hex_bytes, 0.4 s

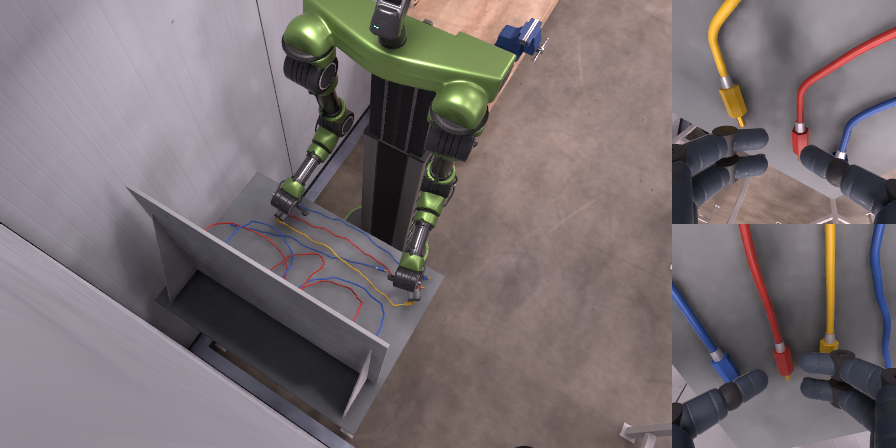R -247 1818 900, -27 96 6, -57 -11 -81, 24, tips 0 -21 129, 12 20 130, -12 20 131. L 244 1816 569, 23 96 -16, 11 14 98, 24, tips 0 21 129, 12 -20 130, -12 -20 130. Base. Camera 2692, -3 91 42, 100 3 0

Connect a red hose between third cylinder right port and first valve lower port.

84A81A88E7E981C6C1CFA80080080080080080080080080080786E83A77C7B666DCEA800800800800800800800800800800800800
